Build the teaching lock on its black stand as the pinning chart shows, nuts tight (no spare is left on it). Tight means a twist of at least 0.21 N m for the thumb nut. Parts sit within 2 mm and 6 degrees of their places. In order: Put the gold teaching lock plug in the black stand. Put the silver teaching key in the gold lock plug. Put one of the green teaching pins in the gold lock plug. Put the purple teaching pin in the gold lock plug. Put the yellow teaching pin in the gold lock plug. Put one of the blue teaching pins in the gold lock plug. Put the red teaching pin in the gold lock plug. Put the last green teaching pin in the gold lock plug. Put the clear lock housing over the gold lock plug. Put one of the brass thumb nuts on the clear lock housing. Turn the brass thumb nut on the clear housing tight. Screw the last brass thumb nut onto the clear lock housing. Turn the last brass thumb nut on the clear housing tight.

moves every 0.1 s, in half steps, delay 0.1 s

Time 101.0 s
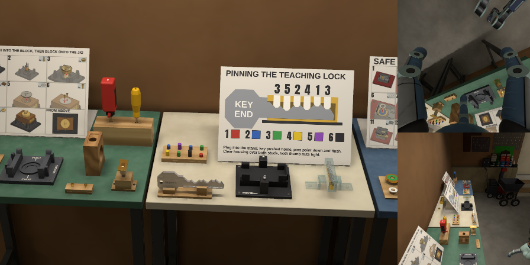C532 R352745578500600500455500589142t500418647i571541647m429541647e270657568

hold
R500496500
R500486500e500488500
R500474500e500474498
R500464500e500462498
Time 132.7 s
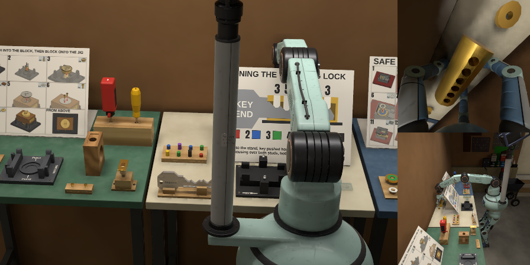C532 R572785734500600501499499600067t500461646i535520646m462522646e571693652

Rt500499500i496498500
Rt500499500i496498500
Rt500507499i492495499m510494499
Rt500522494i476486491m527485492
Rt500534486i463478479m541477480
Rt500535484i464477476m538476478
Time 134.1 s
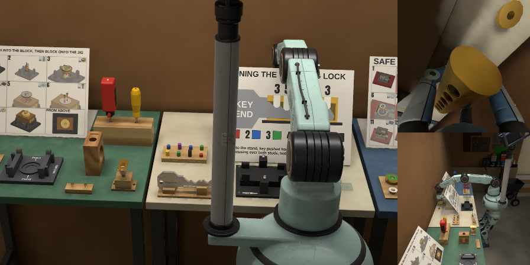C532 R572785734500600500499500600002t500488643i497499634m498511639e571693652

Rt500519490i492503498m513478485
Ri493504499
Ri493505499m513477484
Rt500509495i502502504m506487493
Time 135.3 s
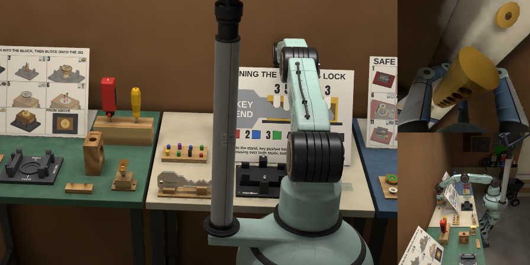C532 R572784734500600501499499600042t500474649i524515649m472515649e571692652

Rt500510498i483490494m503493499
Ri484491494
Ri497496499
Ri505500502m502493500
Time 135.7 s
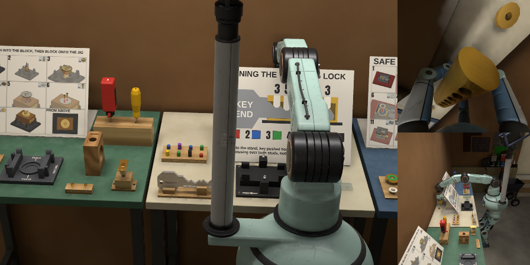C532 R572784734500600500499500600033t500474650i512511645m472516649e571693652

Rt500500499i504503499m494504500
Rt500483498i509505498m485509500
Rt500486497i509505498m484509500
Rt500486496i509504497m482509500
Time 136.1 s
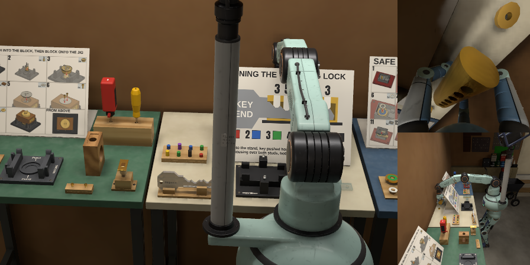C532 R572784734500600500499500600046t500467649i518515645m469519649e571693652

Rt500484496i510503497m479511500
Rt500484497i511503497m480510500
Rt500491501i514504499m487506500
Rt500505503i504502502m499500502
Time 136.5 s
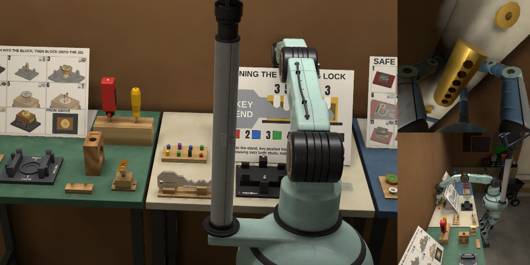C532 R572784734501600501499499600083t500446645i530520642m450528649e571692652

Rt500511504i497500503m506496503
Rt500510502i493498502
Ri494498501
hold
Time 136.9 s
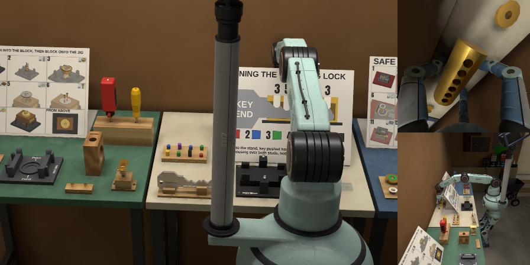C532 R572784734501600501499499600077t500456649i530520644m449528651e571692652

hold
R500504498t500494498i515506502m507497496
R500502498t500489498i518507502m505498494
Rm504499493
Rm498501497
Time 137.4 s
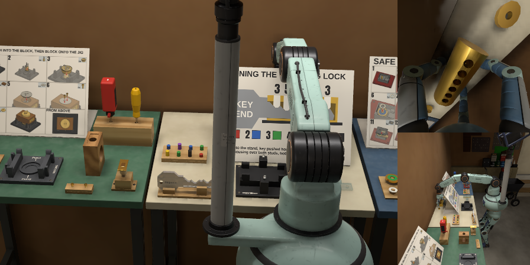C532 R572784734501600501499499600081t500452647i538524646m455525648e571692652

Rm498502501
Rm498501502
hold
hold
R506500504500494500500
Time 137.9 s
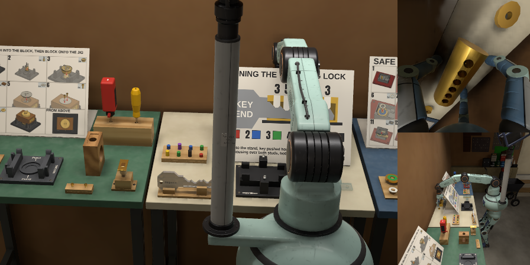C532 R572784734500600500499500600092t500446647i546527647m453527646e571693652

R510500507500490500500
hold
R502500502500498500500
hold
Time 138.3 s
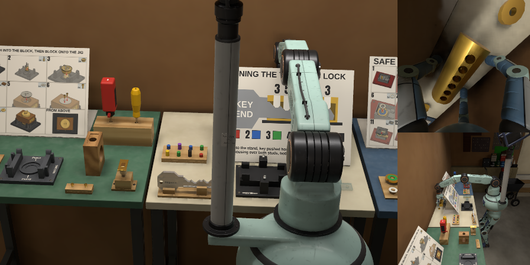C532 R574784735500600500494500600092t500446647i546527647m453527647e572695652

hold
Rt500509500i484491500m517490500
Ri485491501m515491501
Ri485491501m515491501
Ri486492500m514492500
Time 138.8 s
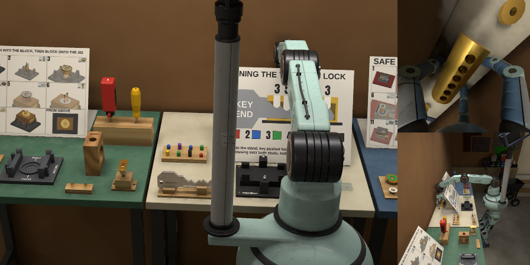C532 R574784735500600500494500600072t500452647i536521647m464521647e572695652

Ri489494499m512493499
Rt500501500i492495499
Rt500502500i495497499m505497499
Rt500503500i494496499m506496499
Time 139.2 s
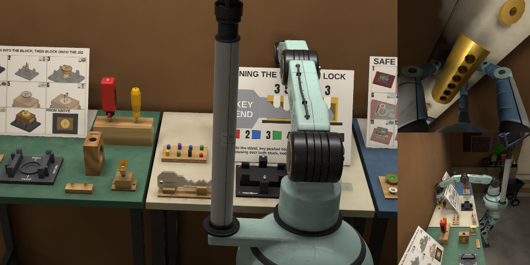C532 R574784735500600500494500600052t500454647i524514647m476514647e572695652

Rt500504500i493495498m507495498
Ri493493498m507494498
Rt500505499m505493497
Ri497493498m503493497
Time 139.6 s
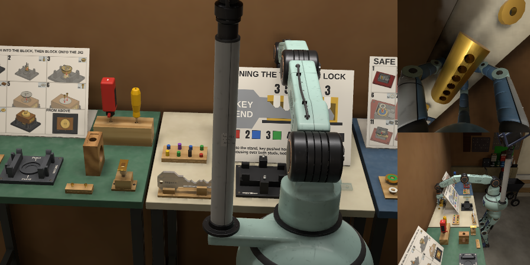C532 R574784735500600500494500600046t500454647i520512647m480513647e572695652

Rt500506499i499494498m501494497
R500496500
R500494500
R500492500
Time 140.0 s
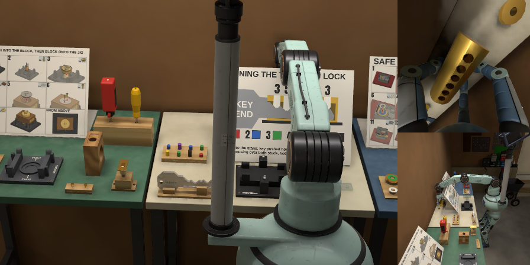C532 R574784735500600500494500600045t500453647i519511646m481511646e572695652

R500490500
R500488500
R500488500
hold
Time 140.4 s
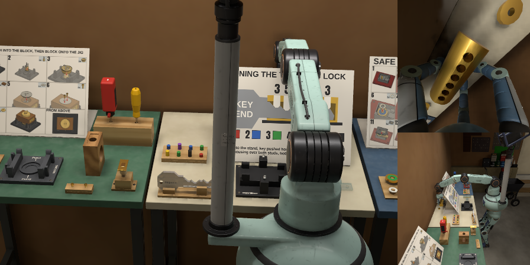C532 R574783735500600500494500600045t500453647i519511646m481511645e572694652

R500494500
hold
hold
R500490498
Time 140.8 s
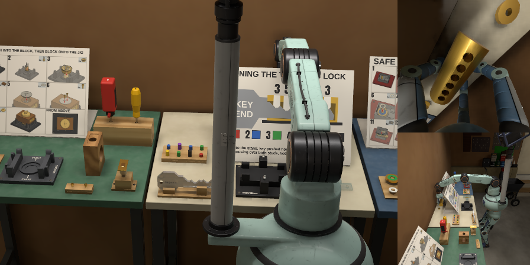C532 R574782735500600501494499600045t500453647i519511646m481511645e572694652

R500482498
R500472498
R500468496
R500466496
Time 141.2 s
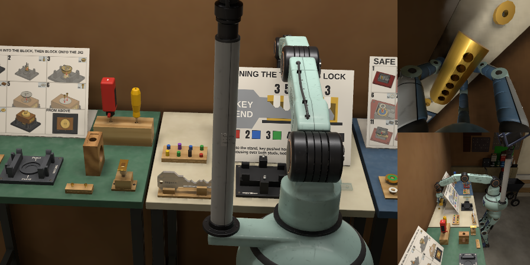C532 R574779735500600501494499600045t500453647i519511646m481511645e572691652

R498466498
R498474498498500500500
R500478498
hold
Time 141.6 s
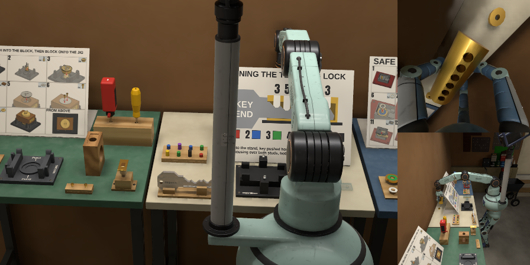C532 R573773735500600500494500600045t500453647i519511646m481511645e572687651

R500494498
hold
hold
R500486498
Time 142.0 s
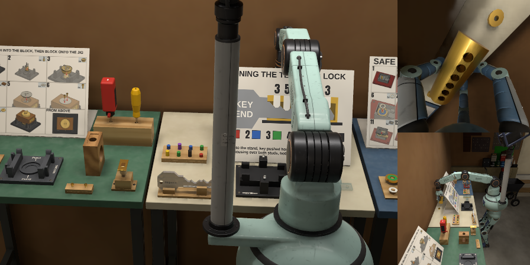C532 R573772735500600500494500600045t500453647i519511646m481511645e572686651

R500472498500500500500
R500458498502500500500
R500446498
R500434498502500500500
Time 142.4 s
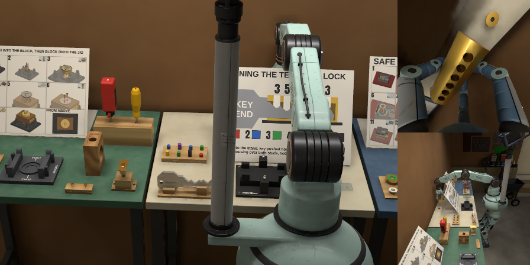C532 R573766734500600501494499600045t500453647i519511646m481511645e572682650

R500422498502500500500
R500416496502500500500
R500416494504500500500
R498418492
